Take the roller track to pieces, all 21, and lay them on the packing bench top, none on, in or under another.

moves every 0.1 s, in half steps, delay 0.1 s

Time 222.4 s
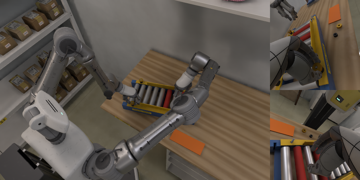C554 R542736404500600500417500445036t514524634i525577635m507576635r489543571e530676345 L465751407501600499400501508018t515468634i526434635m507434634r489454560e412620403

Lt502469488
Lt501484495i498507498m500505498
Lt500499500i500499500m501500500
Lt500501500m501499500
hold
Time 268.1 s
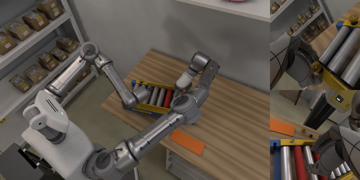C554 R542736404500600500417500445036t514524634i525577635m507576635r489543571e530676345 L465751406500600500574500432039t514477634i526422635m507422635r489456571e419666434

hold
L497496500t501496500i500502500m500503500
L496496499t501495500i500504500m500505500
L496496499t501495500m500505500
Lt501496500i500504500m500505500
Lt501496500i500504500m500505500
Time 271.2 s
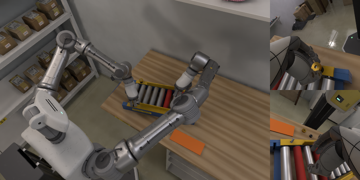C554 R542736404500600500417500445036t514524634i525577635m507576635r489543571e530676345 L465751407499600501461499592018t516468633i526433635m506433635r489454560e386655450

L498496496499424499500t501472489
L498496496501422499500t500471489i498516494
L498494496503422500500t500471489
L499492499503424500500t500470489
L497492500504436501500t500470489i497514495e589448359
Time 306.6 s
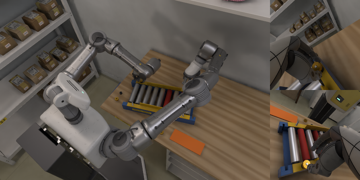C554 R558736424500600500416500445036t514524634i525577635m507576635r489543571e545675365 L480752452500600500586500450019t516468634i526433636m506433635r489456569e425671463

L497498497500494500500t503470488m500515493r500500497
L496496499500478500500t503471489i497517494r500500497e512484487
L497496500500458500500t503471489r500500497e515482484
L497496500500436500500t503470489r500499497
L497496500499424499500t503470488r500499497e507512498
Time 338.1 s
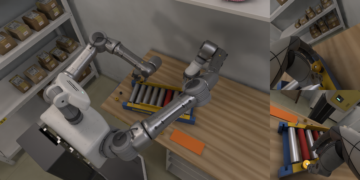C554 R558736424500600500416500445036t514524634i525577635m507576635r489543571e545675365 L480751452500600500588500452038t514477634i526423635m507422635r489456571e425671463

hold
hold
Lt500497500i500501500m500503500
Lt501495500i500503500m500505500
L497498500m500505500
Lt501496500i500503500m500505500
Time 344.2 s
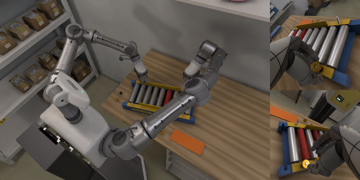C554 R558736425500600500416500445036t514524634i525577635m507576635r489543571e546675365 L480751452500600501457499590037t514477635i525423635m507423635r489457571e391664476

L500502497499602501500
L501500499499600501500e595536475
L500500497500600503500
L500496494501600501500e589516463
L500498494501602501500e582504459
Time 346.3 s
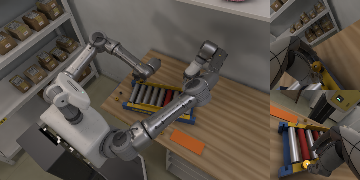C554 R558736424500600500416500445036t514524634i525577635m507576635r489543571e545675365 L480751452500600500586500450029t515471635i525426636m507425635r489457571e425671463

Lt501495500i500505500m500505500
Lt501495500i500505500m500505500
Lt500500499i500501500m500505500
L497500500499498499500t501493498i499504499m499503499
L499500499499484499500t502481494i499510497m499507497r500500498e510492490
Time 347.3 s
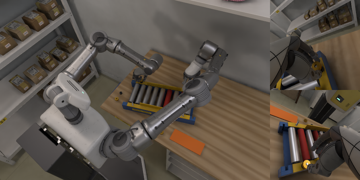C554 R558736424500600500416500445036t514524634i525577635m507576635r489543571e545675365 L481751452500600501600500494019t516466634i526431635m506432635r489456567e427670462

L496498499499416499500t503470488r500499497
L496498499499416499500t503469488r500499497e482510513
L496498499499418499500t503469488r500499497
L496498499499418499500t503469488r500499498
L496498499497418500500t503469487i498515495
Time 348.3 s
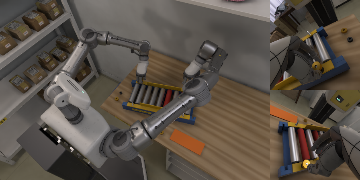C554 R558736425500600500416500445036t514524634i525577635m507576635r489543571e546675365 L480751452500600501518499598018t516467634i527432635m507433634r489453560e408669472

L496498496500418500500t503469487e428490520
L497498494501418499500t503469487
L497498494500418497500t503469487
L497498494500418497500t503469487e467434485
L498498493500418497500t503469487
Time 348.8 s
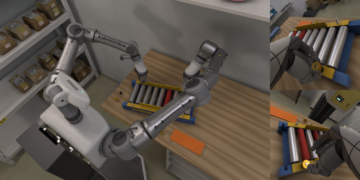C554 R558736425500600500416500445036t514524634i525577635m507576635r489543571e546675365 L480751452499600500445499583018t516467634i527433635m507433634r489453560e391662475

L500500492501418499500t503469488e547370429
L500500489501418499500t503468487
L498498490503420500500t503468488m500510496
L497498494503434500500t504467487m500511495
L498498496504454501500t504467487
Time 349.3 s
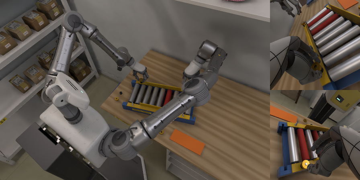C554 R558736425500600500416500445036t514524634i525577635m507576635r489543571e545675365 L480751452500600498401500516018t516468634i526434635m507433634r489453560e411626447

L498498496504476501500t504467488
Lt504468488
L498498496503500500500t504468487
Lt504468487
Lt504468487
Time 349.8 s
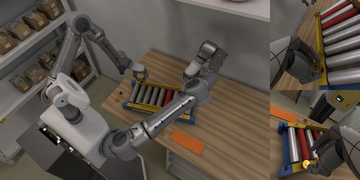C554 R558736425500600500416500445036t514524634i525577635m507576635r489543571e545675365 L480751452500600499400500499018t516468634i527434635m507433634r489453560e418623439

Lt503475492i497510497m499509497
Lt501491498i499503499m500503499
Lt500501500i501500500m501500500
Li501500500m501499500
Li500499500
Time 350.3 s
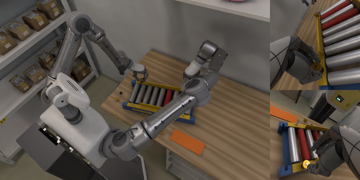C554 R558736424500600500416500445036t514524634i525577635m507576635r489543571e545675365 L480751452500600500400500499021t515470635i527433635m507433635r489453560e418623439

Lt500499500i500498500m500499500
Lt500501500i500497500m500497500
Lt499505499i500493500m499492500r500501503
Lt499507499i499492500m499491500r500503507
Lt499504499m500494500r500503507
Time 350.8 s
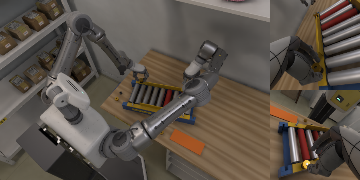C554 R558736424500600500416500445036t514524634i525577635m507576635r489543571e545675365 L480751452500600500400500500031t515474634i527427635m507426635r489454562e419623438

L496500499t500501500m500498500r500501506
Lr500500504
L496498499500504500500r500500503
L499498499500520500500
L500500497499542501500
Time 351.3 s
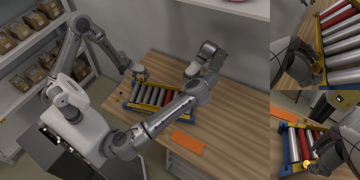C554 R558736424500600500416500445036t514524634i525577635m507576635r489543571e545675365 L480751452500600500400500501038t514477634i526423635m507422635r489456571e418623439

L498500496497568500500
L497500500499586499500e349654671
L493496513500592497500e377688645
L493494510499598499500e436678597
L494496500499600499500m501500501
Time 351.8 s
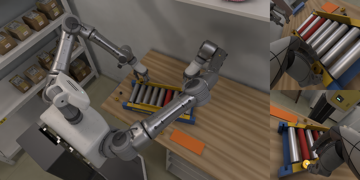C554 R558736425500600500416500445036t514524634i525577635m507576635r489543571e546675365 L481751452499600501425499566037t514477634i526423635m505423634r489456571e390657474

L495500490497602500500e544604520
L500498494497602500500m501499500
L500498497499602501500e587554486
L500500497499600501500
L498500496500600503500e595528469
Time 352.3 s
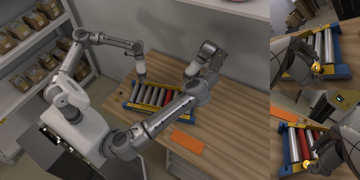C554 R558736424500600500416500445036t514524634i525577635m507576635r489543571e545675365 L480751452501600501498499600038t514477634i526423635m507422635r489456571e400673475

L498500496500602503500
L500498494501602501500e585504459
L498500496501600501500
L498498496503600503500e560498466
L497498497503600503500e553478464
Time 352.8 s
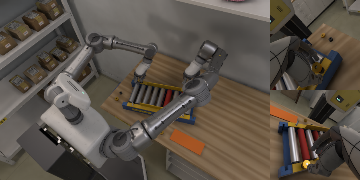C554 R558737424500600500416500445036t514524634i525577635m507576635r489543571e545676365 L480751452501600499578500563038t514477634i526423635m507422635r489456571e419677468

L497498497503600500500e540468469
L497500497503602500500
L497498497503600500500e510488490
L497498497501582501500e507478490
L497498497501560501500e500494500
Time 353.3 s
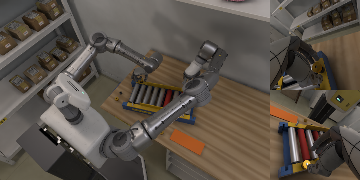C554 R558736424500600500416500445036t514524634i525577635m507576635r489543571e545676365 L480751452500600499597499477038t514477634i526423635m507422635r489456571e426671463

L499498499501534499500
L499500499501512499500
hold
L497498497500500500500
L496498499t500499500m499501500
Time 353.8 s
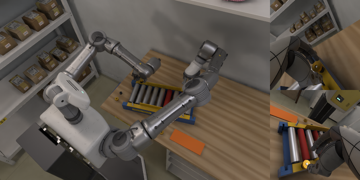C554 R558737424500600500416500445036t514524634i525577635m507576635r489543571e545675365 L480751452500600500587500450038t514477634i526423635m507422635r489456571e425670463

Lt501495500i500503500m499504500
hold
Lt501496500i500504500m500504500
Lt501497500i500504500m500504500
Lt501497500m500504500
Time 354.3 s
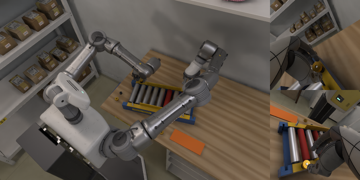C554 R558736424500600500416500445036t514524634i525577635m507576635r489543571e545675365 L480751452500600500587500450029t515472634i526426635m506426635r489456571e425670463

Lt501497500i500504500m500504500
Lt501497500i500504500m500504500
L497498500500498500500t500501500i500499500m500504500
L499500499500486500500t500497499i499501499m500501499e510492490
L499500499500468500500t501484495i498507498m500505497r500500498e515486484
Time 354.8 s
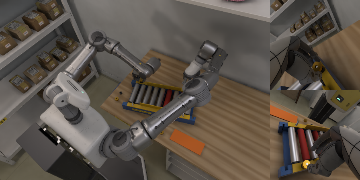C554 R558736424500600500416500445036t514524634i525577635m507576635r489543571e545675365 L480751452500600500587500450023t515470634i526430635m506432635r489456571e425670463

L499498499500446500500t503474492i498512497m500510496r500500497
L499498501500428500500t503471489i498515496m500512495r500500497e510510495
L496500502500418500500t502473490i498516495r500500497
L496498502500416500500t502473490i498517495m499512495r500500497e499514504
L496498502500416500500t502473489r500500497
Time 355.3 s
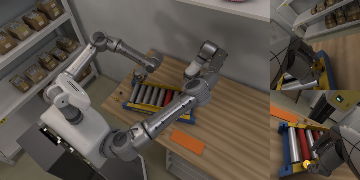C554 R558736424500600500416500445036t514524634i525577635m507576635r489543571e545675365 L480751451500600500600500500018t516466633i526430635m507433634r489456568e427669461

L496498502500416500500t503472489r500499497e483510515
L496500502499416499500t502471489r500499497
L494500503499416499500t502472489m500509496r500499497
L494500500499416499500t502472489r500499497
L494500500499418499500t502471488
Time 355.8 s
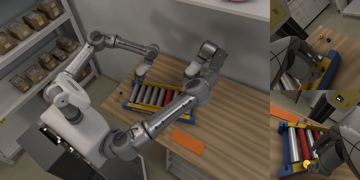C554 R558737424500600500416500445036t514524634i525577635m507576635r489543571e546675365 L481751452500600501572499569017t516467634i527431635m506435634r489455562e421670465

L493498499499418499500t502471488r500499499e446496526
L493498499499416499500t502471488
L493498499499416499500t502471488e429498529
L491498497499416499500t502471489e422508531
L493500496499416499500t502471489
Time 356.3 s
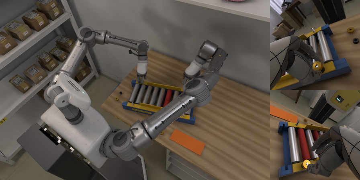C554 R558736424500600500416500445036t514524634i525577635m507576635r489543571e546675365 L481751452500600501497499600017t516467634i527431635m506436634r489454560e401668474

L493500496499416499500t502471489i497516494m501508497e438472510
L494498495499416499500t502471488
L493500493499416499500t502471488e467432485
L494498492500418497500t502471488
L495498490500418497500t502470489e539376432
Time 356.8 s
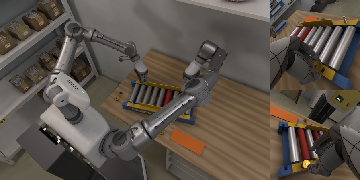C554 R558736425500600500416500445036t514524634i525577635m507576635r489543571e546675365 L481751453499600500434499575017t516467634i527432635m507435634r489454560e391657474

L495496487499418499500t502470489
L495494487500418500500t502470489i497514495
L495492490501432501500t503470488i497513496m499510495
L497490492504450501500t503469488
L497494492503472500500t503470488
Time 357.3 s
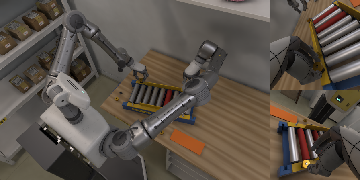C554 R558737425500600500416500445036t514524634i525577635m507576635r489543571e546675365 L480750453500600499400500509017t516468634i526432635m506436634r489454560e413624443

Lt503471489i497514495
Lt503471489i497515495
Lt503471489
Lt503471489m500509496
L500496492t503471489
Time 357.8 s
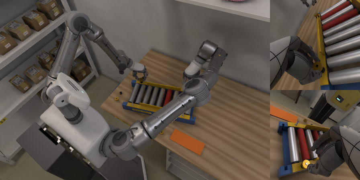C554 R558736425500600500416500445036t514524634i525577635m507576635r489543571e545675365 L480750453500600500400500500017t516467634i526431635m506436633r489454560e416623440

L500494492t502471489
L500492492t502471489
L500490492t502471489
L500488492t502471489
L500488492t502471489
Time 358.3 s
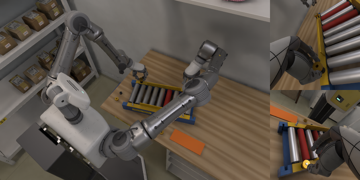C554 R558736425500600500416500445036t514524634i525577635m507576635r489543571e545675365 L480749452500600500400500500017t516467634i525431635m505436633r489454560e416622439

L500490492t502471489
L498492496t502472489i498516494
L497494500t501472489
Lt501472489
L497496500t501472489
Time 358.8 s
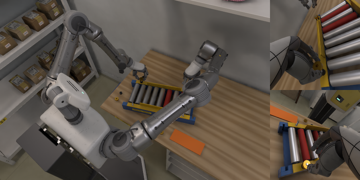C554 R558736424500600500416500445036t514524634i525577635m507576635r489543571e545676365 L480747451500600500400500501017t516466634i526431635m505436633r489454560e415621439

Lt501472489
Lt501472489
L499498499t501472489
Lt501472489i497517494
L496494502t501472489
L495488506500502500500t501472489m501508496
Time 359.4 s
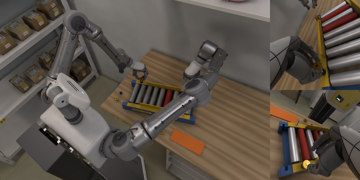C554 R558736424500600500416500445036t514524634i525577635m507576635r489543571e545676365 L480746452500600500400500501016t516466634i527431635m506436633r489454560e414620439

L491484521500510500500t501472489
L484486540500520500500t501473489
L475490567500528500500t501473489
L470494587499534499500t501473489
L466502594499534499500t501473490i496517494
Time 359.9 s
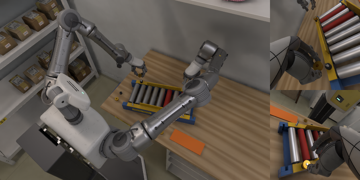C554 R558736424500600500416500445036t514524634i525577635m507576635r489543571e545676365 L478744460500600500401500514016t516466634i527431635m507436633r489454560e400625452

L464512587500532500500t501473490
L472534559500522500500t501473490
L485556530499512499500t501473490e488580536
L495574509499506499500t501473490
L499582501t501473490m499508497
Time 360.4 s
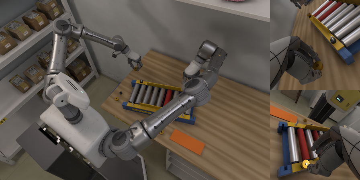C554 R558736425500600500416500445036t514524634i525577635m507576635r489543571e545675365 L471751479499600500407500537016t516466634i527431635m507436633r489454560e377653474

L499572499501500499500t501473490
L498556496t501473490e526532508
L500534494t501474489
L501522496t500474489
L501512499t500474489
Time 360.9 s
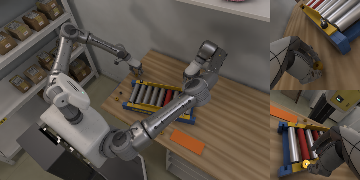C554 R558736425500600500416500445036t514524634i525577635m507576635r489543571e545676365 L471768479500600500407500538016t516466634i527431635m506436634r489454560e382663477

L499506499t500474490
L499500499t500474490i496518493
Lt500474490
Lt500474490
Lt500474490
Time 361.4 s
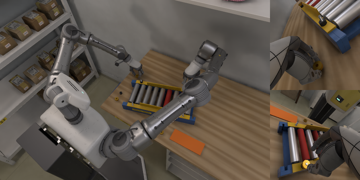C554 R558736424500600500416500445036t514524634i525577635m507576635r489543571e545676365 L471770479500600500407500538016t516466633i526431635m506436634r489454560e382664477

Lt500474490
Lt500474490
Lt500474490
L500496497t500474490
Lt499474490
L500498497t499474490
Lt499474490
Lt499474490
Lt499485496i498510497m500505498
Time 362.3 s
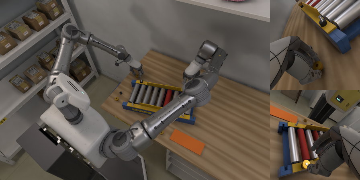C554 R558736424500600500416500445036t514524634i525577635m507576635r489543571e545676365 L472770479500600500407500538016t516466633i526431635m506436634r489454560e383664477

Lt500499500i500501500m500501500
Lt500500499i500499500m500499500
Lt500500499
Li500499500m500499500
Lt500501500i500499500m500499500
